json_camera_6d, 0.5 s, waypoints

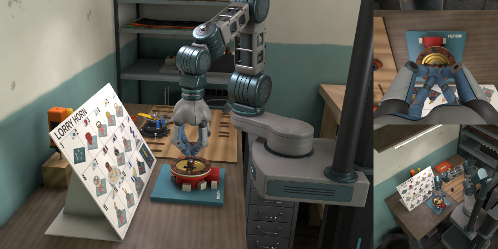R 12 75 1096, -2 93 36, -78 21 -59, 7, tips 0 -14 153, 10 0 152, 0 12 152, -10 0 152. Base. Camera 582, 2 -93 -36
{"arm": {"position": [0.012, 0.075, 1.096], "rotation": [0.624, 0.297, -0.723, -0.781, 0.210, -0.588], "gripper": 0.007, "thumb": [0.000, -0.014, 0.153], "index": [0.010, 0.000, 0.152], "middle": [0.000, 0.012, 0.152], "ring": [-0.010, 0.000, 0.152]}, "base": [0.000, 0.000, 0.000]}

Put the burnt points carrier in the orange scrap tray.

{"arm": {"position": [0.012, 0.087, 1.100], "rotation": [0.623, 0.295, -0.724, -0.782, 0.208, -0.588], "gripper": 0.025, "thumb": [0.000, -0.022, 0.158], "index": [0.022, 0.000, 0.158], "middle": [0.000, 0.022, 0.157], "ring": [-0.022, 0.000, 0.158]}, "base": [0.001, 0.000, 0.001]}
